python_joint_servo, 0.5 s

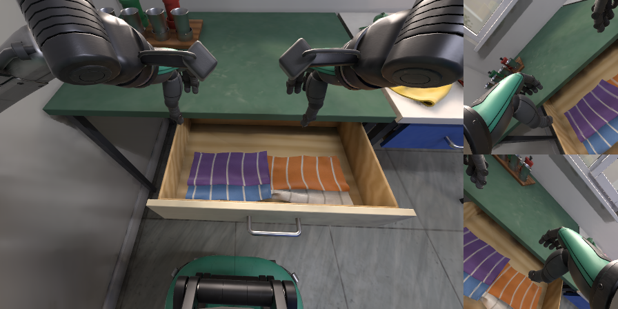R joints 83 57 -58 138 51 -89 62, 477 -119 898, 11 0 -99, 98 17 11, 67, tips 15 6 124, 21 88 125, 4 88 125, -12 89 122, -28 91 109. L joints 77 52 -53 137 48 -94 60, 476 110 897, 11 0 -99, -98 17 -11, 67, tips 15 -6 124, 21 -88 126, 4 -88 126, -13 -88 122, -28 -90 109. Torso joints 135. Base. Camera 197 3 1153, 52 3 -85, 4 -100 -1
right.servo_j([1.456, 0.987, -1.017, 2.404, 0.896, -1.559, 1.078])
right.gripper.move(0.067)
right.move_thumb(0.015, 0.006, 0.124)
right.move_index(0.021, 0.088, 0.125)
right.move_middle(0.004, 0.088, 0.125)
right.move_ring(-0.012, 0.089, 0.122)
right.move_little(-0.028, 0.091, 0.109)
left.servo_j([1.352, 0.906, -0.925, 2.399, 0.834, -1.639, 1.044])
left.gripper.move(0.067)
left.move_thumb(0.015, -0.006, 0.124)
left.move_index(0.021, -0.088, 0.126)
left.move_middle(0.004, -0.088, 0.126)
left.move_ring(-0.013, -0.088, 0.122)
left.move_little(-0.028, -0.090, 0.109)
torso.move(0.135)
base.move(0.000, 0.000, 0.000)

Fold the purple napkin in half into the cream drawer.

right.servo_j([1.481, 1.001, -0.980, 2.405, 0.922, -1.568, 1.056])
right.gripper.move(0.096)
right.move_thumb(0.015, -0.012, 0.123)
right.move_index(0.021, 0.105, 0.124)
right.move_middle(0.004, 0.106, 0.125)
right.move_ring(-0.013, 0.104, 0.122)
right.move_little(-0.028, 0.105, 0.102)
left.servo_j([1.386, 0.890, -0.900, 2.392, 0.852, -1.663, 1.032])
left.gripper.move(0.096)
left.move_thumb(0.015, 0.012, 0.123)
left.move_index(0.021, -0.103, 0.125)
left.move_middle(0.004, -0.106, 0.126)
left.move_ring(-0.013, -0.105, 0.121)
left.move_little(-0.028, -0.104, 0.102)
